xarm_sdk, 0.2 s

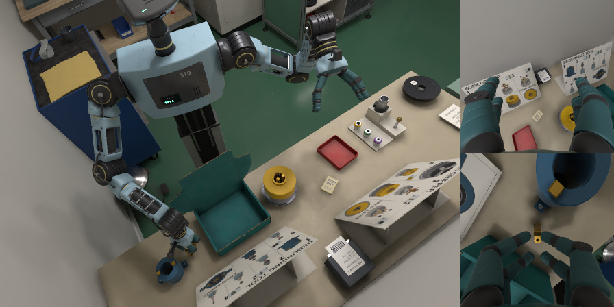R 497 -165 78, 7 -5 -100, -57 -82 0, 13, tips 19 -17 128, 19 13 128, -19 13 128, -19 -13 128. L 387 434 509, 82 -6 -57, -14 -99 -9, 112, tips 19 66 131, 19 -66 131, -19 -66 131, -19 66 131. Base. Camera 854 67 1138, -55 3 -84, 28 95 -15
right.set_servo_cartesian([497.3, -165.3, 77.5, 179.9, -5.3, -34.7])
right.set_gripper_position(99)
right.move_thumb(18.6, -16.6, 128.5)
right.move_index(18.6, 12.6, 127.6)
right.move_middle(-18.6, 12.6, 127.6)
right.move_ring(-18.6, -12.6, 127.6)
left.set_servo_cartesian([387.0, 433.9, 508.8, -170.8, -54.9, -15.5])
left.set_gripper_position(850)
left.move_thumb(18.6, 66.1, 131.0)
left.move_index(18.6, -66.2, 131.0)
left.move_middle(-18.6, -66.2, 131.0)
left.move_ring(-18.6, 66.1, 131.0)
base.move(0.0, 0.0, 0.0)

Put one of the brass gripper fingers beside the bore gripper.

right.set_servo_cartesian([498.5, -166.6, 65.1, 180.0, -5.5, -34.7])
right.set_gripper_position(169)
right.move_thumb(18.6, -20.8, 131.2)
right.move_index(18.6, 21.1, 131.4)
right.move_middle(-18.6, 21.1, 131.4)
right.move_ring(-18.6, -21.1, 131.3)
left.set_servo_cartesian([386.6, 433.9, 508.9, -170.8, -54.9, -15.6])
base.move(0.1, -0.1, 0.0)
